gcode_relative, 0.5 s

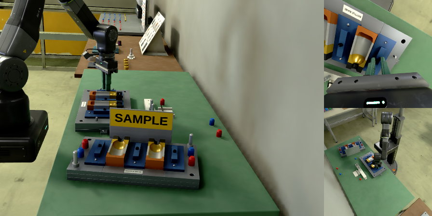R 386 275 931, 0 -1 -100, -49 87 -1, 16. Base. Camera 423 -1146 1412, 13 92 -37, 99 -12 6

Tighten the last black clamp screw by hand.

G91 G1 X0.7 Y-0.3 Z0.4 A-0.1 B0.0 C-0.3 S3.5
